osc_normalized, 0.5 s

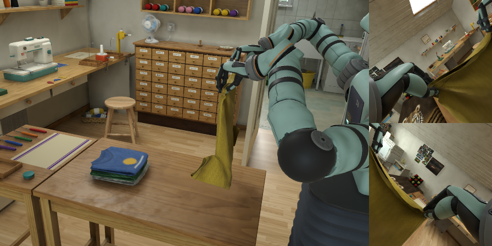R 463 -118 431, 36 27 -89, 88 22 43, 0, tips 8 32 105, 16 39 104, 2 44 106. L 461 125 431, 36 -26 -89, -88 21 -42, 0, tips 13 -30 105, 19 -41 105, 6 -40 107. Base. Camera 326 972 689, 25 -88 -40, -95 -30 5

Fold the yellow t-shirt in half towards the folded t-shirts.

[-0.001, 0.005, 0.005, 0.000, 0.000, 0.000, 1.00, 0.000, 0.000, 0.000, 0.000, 0.000, 0.000, 0.000, 0.000, 0.000, 0.001, 0.000, 0.001, 0.000, 0.000, 0.000, 1.00, 0.000, 0.000, 0.000, 0.000, 0.000, 0.000, 0.000, 0.000, 0.000, 0.000, 0.000, 0.000]
